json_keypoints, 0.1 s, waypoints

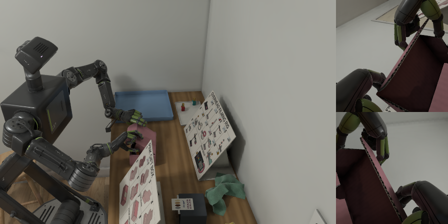R 455 90 122, 91 22 -35, 13 64 76, 48, tips 15 14 124, 24 78 125, 6 76 125, -10 41 65, -21 40 59. L 443 243 119, 94 -5 -35, -25 60 -76, 63, tips 19 -7 124, 23 -85 125, 6 -85 125, -10 -41 66, -21 -39 60. Base. Camera 780 -1108 1142, -13 82 -56, 99 17 3
{"right": {"points": [345.9, 63.3, 163.6, 450.8, 68.1, 96.4, 459.8, 111.2, 147.5], "thumb": [15.4, 14.2, 124.3], "index": [23.6, 77.8, 125.3], "middle": [6.0, 75.6, 124.7], "ring": [-9.9, 40.9, 64.6], "little": [-21.1, 39.6, 58.6]}, "left": {"points": [330.2, 248.9, 160.5, 432.3, 268.2, 87.6, 453.0, 218.5, 150.3], "thumb": [18.9, -7.1, 124.4], "index": [23.4, -84.6, 125.3], "middle": [6.5, -84.7, 124.8], "ring": [-9.6, -40.6, 65.8], "little": [-21.5, -38.9, 59.8]}, "base": [0.0, 0.0, 0.000]}

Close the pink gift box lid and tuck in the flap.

{"right": {"points": [345.9, 64.0, 163.5, 450.7, 69.8, 97.3, 459.6, 110.4, 145.1], "thumb": [16.3, 16.5, 124.4], "index": [23.6, 75.4, 125.2], "middle": [5.9, 75.6, 124.7], "little": [-20.6, 39.6, 57.8]}, "left": {"points": [330.0, 253.6, 162.1, 431.7, 272.1, 88.5, 452.7, 223.0, 151.2], "thumb": [15.7, -7.9, 124.4], "index": [23.4, -84.8, 125.3], "middle": [6.4, -84.9, 124.8], "ring": [-9.7, -39.9, 65.7], "little": [-21.4, -38.9, 59.9]}, "base": [0.0, -0.5, 0.000]}
